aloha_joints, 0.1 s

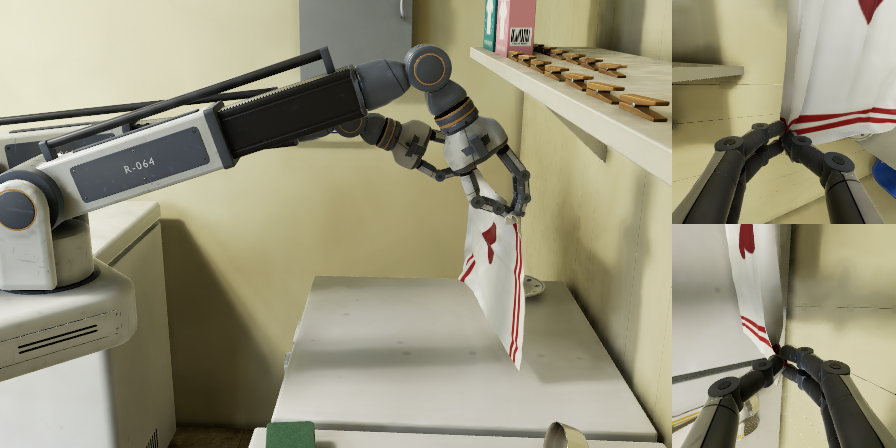R joints 41 108 178 0 -75 -3, 583 -631 290, 41 -36 -84, 66 -51 55, 0, tips 0 -9 146, 12 4 147, -12 4 147. L joints -36 96 271 -1 -28 -1, 788 -371 283, 75 -54 -39, -29 25 -92, 0, tips 0 6 146, 12 -7 148, -12 -6 147. Torso joints 653. Camera -296 -1256 575, 62 73 -28, 76 -65 -1
[-0.634, 1.667, 0.271, -0.015, -0.491, -0.014, 0.00, 0.000, 0.006, 0.146, 0.012, -0.007, 0.148, -0.012, -0.006, 0.147, 0.713, 1.882, 0.178, 0.000, -1.301, -0.046, 0.00, 0.000, -0.009, 0.146, 0.012, 0.004, 0.147, -0.012, 0.004, 0.147, 0.653]

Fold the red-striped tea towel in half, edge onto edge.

[-0.634, 1.667, 0.271, -0.015, -0.491, -0.014, 0.00, 0.000, -0.004, 0.142, 0.012, 0.002, 0.144, -0.012, 0.001, 0.144, 0.713, 1.882, 0.178, 0.000, -1.300, -0.046, 0.00, 0.000, -0.001, 0.142, 0.012, -0.004, 0.144, -0.012, -0.002, 0.144, 0.653]
